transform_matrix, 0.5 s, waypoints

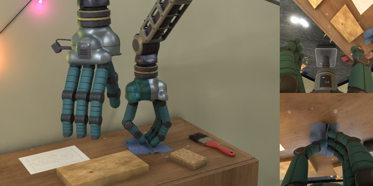R 763 -443 29, 2 2 -100, -83 -55 -2, 6, tips 0 -18 229, 37 17 233, 0 17 233, -37 17 233. L 757 -7 273, 0 0 -100, 0 -100 0, 202, tips 0 120 232, 37 -117 234, 0 -117 234, -37 -117 234. Camera 294 1078 677, 29 -91 -29, -95 -30 -3
right matrix: 0.555 -0.832 0.019 0.763 -0.832 -0.555 0.016 -0.443 -0.003 -0.024 -1.000 0.029; gripper: 0.006; thumb: 0.000 -0.018 0.229; index: 0.037 0.017 0.233; middle: 0.000 0.017 0.233; ring: -0.037 0.017 0.233
left matrix: 1.000 0.000 -0.002 0.757 0.000 -1.000 0.002 -0.007 -0.002 -0.002 -1.000 0.273; gripper: 0.202; thumb: 0.000 0.120 0.232; index: 0.037 -0.117 0.234; middle: 0.000 -0.117 0.234; ring: -0.037 -0.117 0.234

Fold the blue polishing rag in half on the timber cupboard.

right matrix: 0.554 -0.832 -0.035 0.760 -0.832 -0.554 -0.022 -0.445 -0.001 0.041 -0.999 0.027; gripper: 0.005; thumb: 0.000 -0.017 0.230; index: 0.037 0.016 0.234; middle: 0.000 0.015 0.234; ring: -0.037 0.017 0.234
left matrix: 1.000 0.000 -0.001 0.757 0.000 -1.000 0.001 -0.007 -0.001 -0.001 -1.000 0.273
